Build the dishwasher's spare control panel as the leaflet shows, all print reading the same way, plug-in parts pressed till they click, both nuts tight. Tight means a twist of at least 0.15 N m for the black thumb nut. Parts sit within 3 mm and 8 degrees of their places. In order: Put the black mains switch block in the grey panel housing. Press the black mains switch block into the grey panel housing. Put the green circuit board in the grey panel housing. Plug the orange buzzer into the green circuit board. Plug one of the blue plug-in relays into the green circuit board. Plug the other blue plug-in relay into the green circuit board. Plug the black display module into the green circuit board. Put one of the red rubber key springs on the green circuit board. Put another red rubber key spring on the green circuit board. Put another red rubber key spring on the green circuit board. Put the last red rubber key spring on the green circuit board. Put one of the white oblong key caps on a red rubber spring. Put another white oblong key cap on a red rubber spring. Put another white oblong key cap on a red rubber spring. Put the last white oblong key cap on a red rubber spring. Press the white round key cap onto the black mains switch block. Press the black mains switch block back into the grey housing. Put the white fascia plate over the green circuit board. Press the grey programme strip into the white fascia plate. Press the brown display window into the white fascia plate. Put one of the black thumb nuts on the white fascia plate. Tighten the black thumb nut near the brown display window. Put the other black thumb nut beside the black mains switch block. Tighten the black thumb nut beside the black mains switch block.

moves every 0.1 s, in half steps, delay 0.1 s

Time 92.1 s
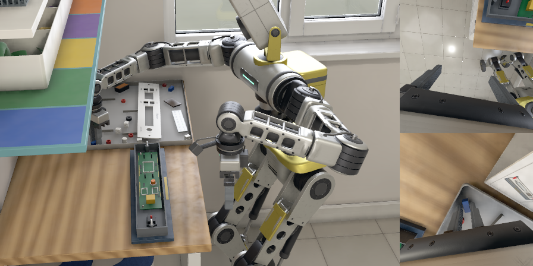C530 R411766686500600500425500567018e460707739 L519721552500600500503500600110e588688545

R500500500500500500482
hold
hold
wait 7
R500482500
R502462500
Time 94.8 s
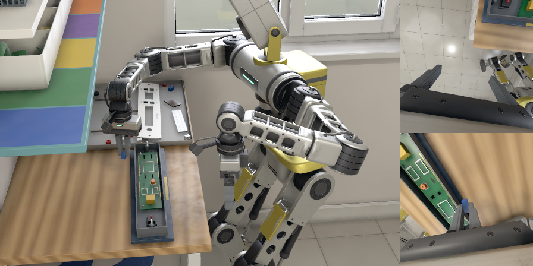C530 R443748637500600500401500514012e457700710 L519721552501600500503500600110e588688545

R549498424498476500500
R547506424498476500500
R547518424500480500500
R543528426500484500500
R534534433500488500500
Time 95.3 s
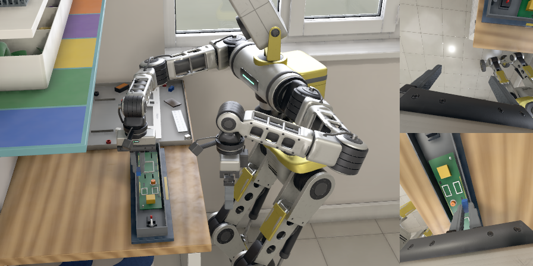C530 R456750616500600501400501493012e463701690 L519721552500600500503500600110e588688545

R520538462
R507536489498498502500
R498522502
hold
R500500500
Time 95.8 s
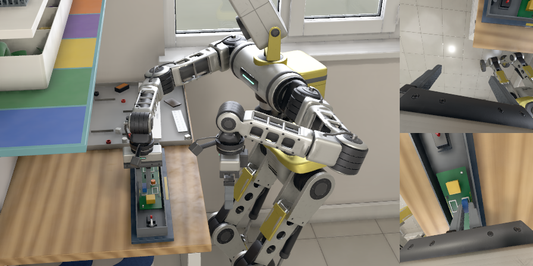C530 R459758610500600500401500488012e468705681 L519721552500600500503500600110e588688545

hold
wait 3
R500504502e498494500
R498508504
R498508504
R498506504
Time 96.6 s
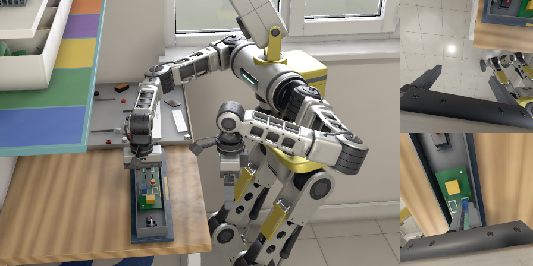C530 R459759610500600500401500488012e468704682 L519721552500600500503500600110e588688545

R500504502502500500500
hold
hold
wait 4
R500502502
R498504502
